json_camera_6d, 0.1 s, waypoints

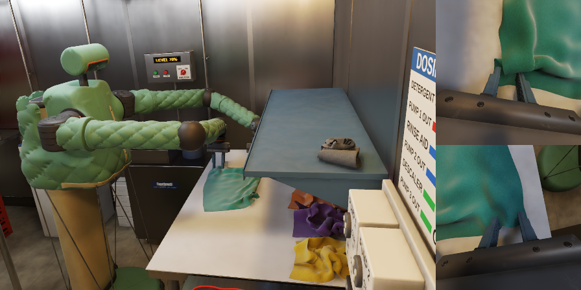R 3 108 1832, -1 100 9, -96 -3 29, 36. L 199 114 1773, -4 100 -2, -96 -3 29, 30. Base. Camera 1646, -8 -94 -34
{"right": {"position": [0.003, 0.108, 1.832], "rotation": [-0.288, 0.081, -0.954, -0.958, -0.032, 0.287], "gripper": 0.036}, "left": {"position": [0.199, 0.114, 1.773], "rotation": [-0.286, -0.035, -0.958, -0.957, -0.033, 0.287], "gripper": 0.030}, "base": [0.000, 0.000, 0.000]}

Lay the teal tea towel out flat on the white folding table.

{"right": {"position": [-0.003, 0.109, 1.834], "rotation": [-0.285, 0.080, -0.955, -0.958, -0.033, 0.284], "gripper": 0.046}, "left": {"position": [0.203, 0.116, 1.771], "rotation": [-0.289, -0.029, -0.957, -0.956, -0.034, 0.290], "gripper": 0.039}, "base": [0.000, 0.000, 0.000]}
